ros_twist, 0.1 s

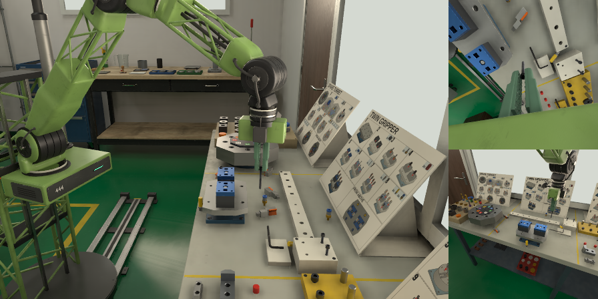R 943 -96 175, 0 0 -100, 99 11 0, 8. Camera 1154 -875 535, -35 87 -35, 93 37 0

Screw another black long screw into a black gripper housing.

twist: {linear: {x: -0.159, y: 0.117, z: -0.004}, angular: {x: 0.00, y: 0.00, z: 1.24}}
gripper: {position: 0.000}
